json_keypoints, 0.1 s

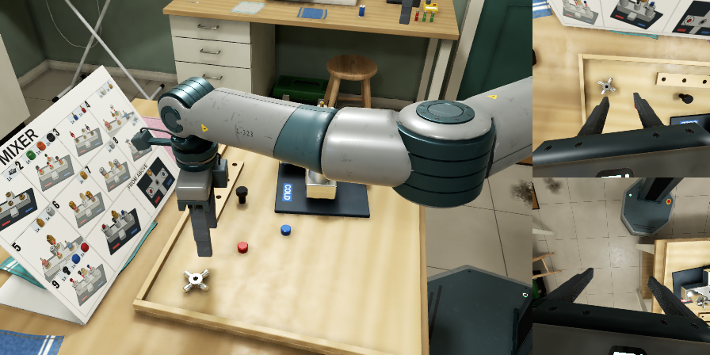R 476 -214 264, 0 0 -100, 0 100 0, 128. L 637 586 95, -1 -1 -100, 39 -92 0, 57. Base. Camera 300 1063 687, 33 -71 -63, -91 -42 0
{"right": {"points": [475.8, -213.8, 384.0, 475.6, -287.9, 264.0, 475.6, -139.9, 263.9]}, "left": {"points": [638.9, 586.9, 215.4, 652.5, 550.4, 95.6, 622.3, 621.4, 95.3]}, "base": [0.0, 0.0, 0.000]}

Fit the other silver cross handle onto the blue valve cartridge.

{"right": {"points": [475.9, -214.0, 384.3, 475.8, -288.0, 264.3, 475.8, -140.0, 264.3]}, "left": {"points": [642.8, 625.9, 175.4, 661.4, 592.2, 55.4, 624.6, 660.0, 55.4]}}
